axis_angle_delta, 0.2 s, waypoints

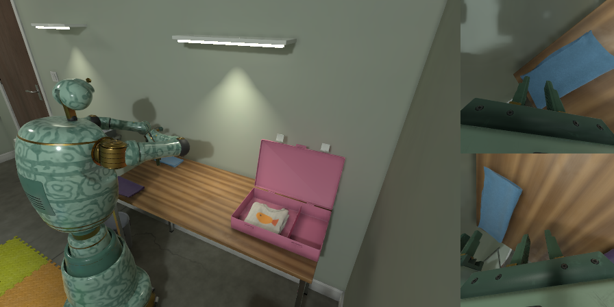R 518 -21 90, 24 23 -94, -70 -63 -33, 31. L 678 111 86, 48 -8 -87, -70 -63 -33, 31. Base. Camera -485 -1071 877, 78 42 -47, 48 -88 1

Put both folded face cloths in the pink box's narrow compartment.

right position: -3.6 1.0 -0.1; rotation: -0.36 0.20 0.91 9.1; gripper: 3.4
left position: -0.4 -0.8 0.0; rotation: -0.30 0.22 0.93 8.4; gripper: 3.4
base: 0.0 0.0 0.0
